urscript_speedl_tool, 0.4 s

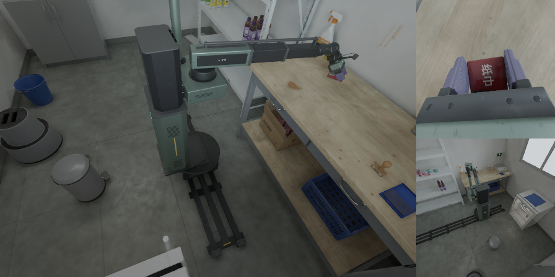R 861 716 1071, 61 69 -39, -55 0 -84, 54. Base. Camera 1697, 4 79 61, 100 -5 0

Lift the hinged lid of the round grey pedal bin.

speedl(in_tool([0.017, 0.186, -0.060, 0.03, 0.39, 0.12]), a=5)
rq_move(136)
set_base([0.000, 0.000, 0.000])
